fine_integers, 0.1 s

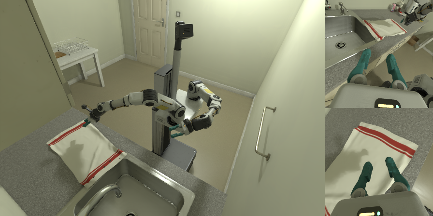R -416 -590 1013, -57 -47 -67, -63 78 -1, 30. L 155 -417 1113, -72 -60 -35, -65 76 4, 36. Camera 415 -995 1837, -38 66 -65, 85 52 3
-41572,-58981,101309,7709,-22071,3553,3038,15535,-41734,111264,7009,-18196,4399,3573

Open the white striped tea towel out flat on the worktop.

-46432,-56845,99998,6581,-22545,2960,3037,15530,-41749,111257,7006,-18196,4393,3573
